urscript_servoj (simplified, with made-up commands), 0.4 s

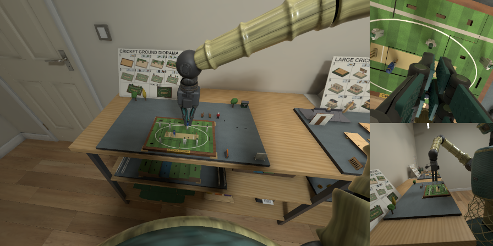R joints 142 30 46 121 -55 -62 79, 591 -82 117, 1 0 -100, -25 -97 0, 6. Torso joints 506. Base. Head -7 42. Camera 133 -11 511, 74 -9 -67, -12 -99 0
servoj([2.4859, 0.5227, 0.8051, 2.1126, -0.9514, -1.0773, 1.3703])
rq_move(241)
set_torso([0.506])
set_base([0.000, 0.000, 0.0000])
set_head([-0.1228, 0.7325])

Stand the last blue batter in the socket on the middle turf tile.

servoj([2.4604, 0.5121, 0.7806, 2.1520, -0.9911, -1.0211, 1.4082])
rq_move(255)
set_base([0.000, 0.000, -0.0005])
set_head([-0.1212, 0.7326])
